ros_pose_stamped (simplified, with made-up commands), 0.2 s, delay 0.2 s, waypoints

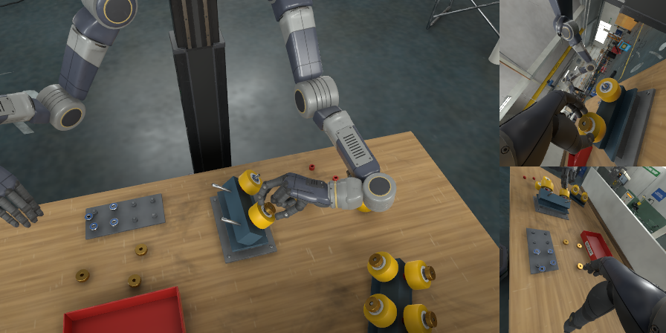R 389 -492 153, 0 0 -100, 71 70 0, 96, tips 15 -12 123, 21 106 124, 4 106 125, -13 107 122, -28 104 102. L 524 56 124, 0 -71 -70, 58 57 -58, 38, tips 15 -20 124, 24 -73 125, 7 -73 125, -10 -41 61, -22 -40 55. Base. Camera 1009 -122 870, -63 16 -76, 25 97 0
right_pose: {position: {x: 0.3887, y: -0.4915, z: 0.1532}, orientation: {x: -0.385, y: -0.923, z: -0.002, w: 0.002}}
right_gripper: {position: 0.0960}
right_thumb: {thumb_x: 0.0150, thumb_y: -0.0120, thumb_z: 0.1231}
right_index: {index_x: 0.0211, index_y: 0.1057, index_z: 0.1242}
right_middle: {middle_x: 0.0040, middle_y: 0.1062, middle_z: 0.1253}
right_ring: {ring_x: -0.0125, ring_y: 0.1067, ring_z: 0.1216}
right_little: {little_x: -0.0281, little_y: 0.1044, little_z: 0.1022}
left_pose: {position: {x: 0.5240, y: 0.0564, z: 0.1239}, orientation: {x: 0.279, y: 0.879, z: -0.368, w: 0.115}}
left_gripper: {position: 0.0380}
left_thumb: {thumb_x: 0.0153, thumb_y: -0.0202, thumb_z: 0.1245}
left_index: {index_x: 0.0239, index_y: -0.0732, index_z: 0.1254}
left_middle: {middle_x: 0.0066, middle_y: -0.0732, middle_z: 0.1251}
left_ring: {ring_x: -0.0100, ring_y: -0.0409, ring_z: 0.0606}
left_little: {little_x: -0.0217, little_y: -0.0398, little_z: 0.0551}
base: {forward: 0.0000, left: 0.0000, turn_left: 0.000}

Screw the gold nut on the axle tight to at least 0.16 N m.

right_pose: {position: {x: 0.3890, y: -0.4910, z: 0.1533}, orientation: {x: -0.385, y: -0.923, z: -0.002, w: 0.002}}
left_pose: {position: {x: 0.5245, y: 0.0566, z: 0.1247}, orientation: {x: 0.264, y: 0.885, z: -0.369, w: 0.109}}
left_gripper: {position: 0.0387}
left_thumb: {thumb_x: 0.0146, thumb_y: -0.0205, thumb_z: 0.1245}
left_index: {index_x: 0.0244, index_y: -0.0734, index_z: 0.1259}
left_middle: {middle_x: 0.0066, middle_y: -0.0730, middle_z: 0.1251}
left_ring: {ring_x: -0.0100, ring_y: -0.0404, ring_z: 0.0652}
left_little: {little_x: -0.0206, little_y: -0.0382, little_z: 0.0580}
base: {forward: 0.0001, left: -0.0001, turn_left: 0.001}
